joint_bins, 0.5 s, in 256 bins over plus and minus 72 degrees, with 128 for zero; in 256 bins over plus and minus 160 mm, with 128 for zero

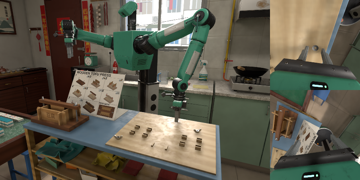R joints 104 27 -88 102 -76 95 -84, 537 -58 371, 0 -1 -100, -34 -94 1, 110. L joints 35 118 -108 123 -114 21 -39, 91 593 29, 0 -1 -100, -83 -56 1, 46. Torso joints 750. Base. Camera 825 1280 476, -51 -82 -27, -85 53 0

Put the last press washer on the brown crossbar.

128 128 128 128 128 128 128 255 129 128 127 128 126 129 130 101 128 128 128 128
